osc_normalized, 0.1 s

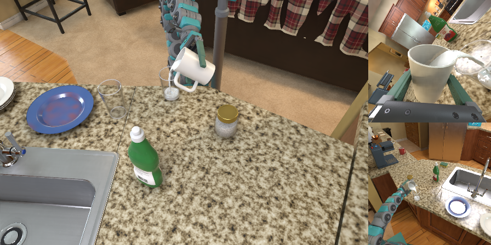R 377 254 1036, 80 57 -18, 17 -51 -85, 73. Camera 937 556 1570, -53 -34 -78, -50 87 -3

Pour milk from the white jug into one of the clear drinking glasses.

[0.000, -0.001, 0.003, 0.010, 0.008, 0.000, -0.58]
